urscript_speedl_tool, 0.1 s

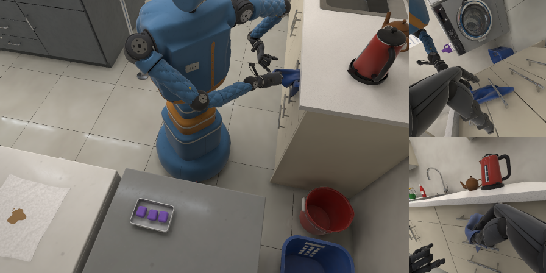R 375 1049 1042, 31 61 73, 95 -27 -18, 0, tips 17 37 125, 24 51 125, 6 52 125, -13 48 121. L 410 1162 1242, 86 26 -45, 46 0 89, 66, tips 17 11 123, 29 -101 125, 6 -43 75, -13 -40 67. Camera 1888, -1 85 53, 100 1 0

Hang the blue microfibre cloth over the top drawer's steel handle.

speedl(in_tool([-0.060, -0.029, 0.049, 0.12, -0.21, -0.08]), a=5) # right
rq_move(254) # right
set_thumb([0.000, 0.000, 0.000]) # right
set_index([0.000, 0.000, 0.000]) # right
set_middle([0.000, 0.000, 0.000]) # right
set_ring([0.000, 0.000, 0.000]) # right
speedl(in_tool([0.000, 0.000, 0.000, 0.00, 0.00, 0.00]), a=5) # left
rq_move(79) # left
set_thumb([0.000, 0.000, 0.000]) # left
set_index([0.000, 0.000, 0.000]) # left
set_middle([0.000, 0.000, 0.000]) # left
set_ring([0.000, 0.000, 0.000]) # left
